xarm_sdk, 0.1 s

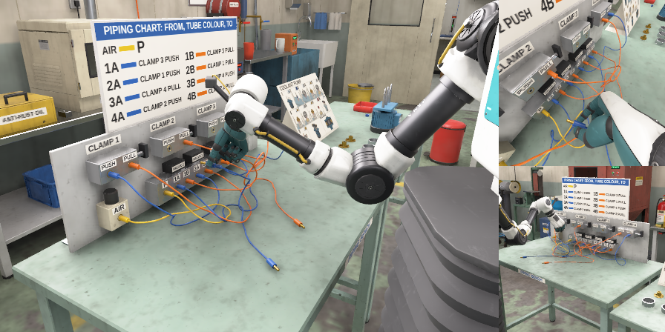R 548 -351 162, 54 22 -81, -17 -91 -36, 0, tips 15 37 124, 16 58 125, 7 45 63, -10 43 56, -22 42 51. Base. Camera 353 537 528, 10 -92 -38, -99 -11 1
arm.set_servo_cartesian([547.8, -350.8, 161.8, -155.8, -27.4, -22.4])
arm.set_gripper_position(1)
arm.move_thumb(15.4, 36.5, 123.9)
arm.move_index(16.1, 58.2, 125.1)
arm.move_middle(6.5, 45.1, 63.0)
arm.move_ring(-10.1, 43.4, 55.7)
arm.move_little(-21.9, 42.3, 50.7)
base.move(0.0, 0.0, 0.0)

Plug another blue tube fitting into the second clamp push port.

arm.set_servo_cartesian([555.4, -353.7, 163.4, -155.7, -27.3, -23.4])
arm.set_gripper_position(0)
arm.move_thumb(18.0, 49.3, 119.7)
arm.move_index(18.2, 45.5, 120.6)
arm.move_middle(6.5, 45.1, 62.9)
arm.move_ring(-10.3, 43.7, 55.6)
arm.move_little(-21.2, 41.4, 51.4)
